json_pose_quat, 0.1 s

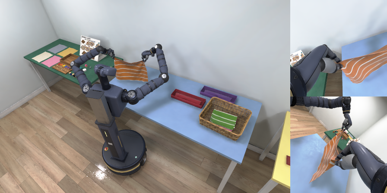R 534 -178 352, 1 30 -95, -2 95 30, 0, tips 12 39 125, 17 51 125, 6 45 63, -11 43 56, -22 42 51. L 533 166 353, 14 -17 -98, -99 1 -14, 0, tips 13 -40 125, 17 -51 126, 7 -45 63, -10 -43 56, -22 -42 51. Base. Camera -918 -794 1336, 66 30 -69, 32 -94 -10
{"right": {"position": [0.534, -0.178, 0.352], "rotation": [0.009, -0.010, 0.988, 0.152], "gripper": 0.000, "thumb": [0.012, 0.039, 0.125], "index": [0.017, 0.051, 0.125], "middle": [0.006, 0.045, 0.063], "ring": [-0.011, 0.043, 0.056], "little": [-0.022, 0.042, 0.051]}, "left": {"position": [0.533, 0.166, 0.353], "rotation": [0.012, 0.696, -0.709, 0.111], "gripper": 0.000, "thumb": [0.013, -0.040, 0.125], "index": [0.017, -0.051, 0.126], "middle": [0.007, -0.045, 0.063], "ring": [-0.010, -0.043, 0.056], "little": [-0.022, -0.042, 0.051]}, "base": [0.000, 0.000, 0.000]}

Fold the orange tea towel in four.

{"right": {"position": [0.534, -0.179, 0.352], "rotation": [0.027, -0.046, 0.988, 0.145], "thumb": [0.016, 0.053, 0.121], "index": [0.019, 0.039, 0.121], "ring": [-0.011, 0.044, 0.055], "little": [-0.021, 0.041, 0.051]}, "left": {"position": [0.534, 0.166, 0.353], "rotation": [0.023, 0.697, -0.708, 0.109], "thumb": [0.016, -0.054, 0.120], "index": [0.018, -0.039, 0.121], "ring": [-0.011, -0.043, 0.056]}}
